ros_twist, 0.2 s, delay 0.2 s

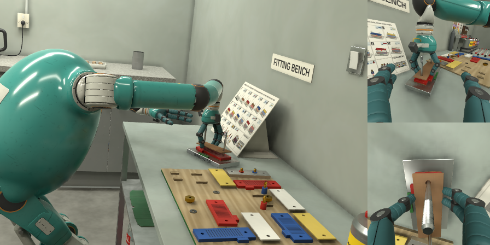R 633 -103 57, 0 -4 -100, 99 11 -1, 51, tips 0 -35 146, 12 34 147, -12 33 147. L 559 19 129, 42 -90 -8, -91 -42 0, 126, tips 0 75 145, 12 -74 147, -12 -74 147. Base. Camera -479 -1547 583, 54 80 -24, 84 -53 11

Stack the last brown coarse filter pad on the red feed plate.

right_twist: {linear: {x: 0.000, y: 0.000, z: -0.006}, angular: {x: 0.00, y: 0.00, z: 0.00}}
right_gripper: {position: 0.036}
right_thumb: {thumb_x: 0.000, thumb_y: 0.000, thumb_z: 0.000}
right_index: {index_x: 0.000, index_y: 0.000, index_z: 0.000}
right_middle: {middle_x: 0.000, middle_y: 0.000, middle_z: 0.000}
left_twist: {linear: {x: 0.000, y: 0.000, z: 0.000}, angular: {x: 0.00, y: 0.00, z: 0.00}}
left_gripper: {position: 0.126}
left_thumb: {thumb_x: 0.000, thumb_y: 0.000, thumb_z: 0.000}
left_index: {index_x: 0.000, index_y: 0.000, index_z: 0.000}
left_middle: {middle_x: 0.000, middle_y: 0.000, middle_z: 0.000}
cmd_vel: {linear: {x: 0.000, y: 0.000}, angular: {z: 0.00}}
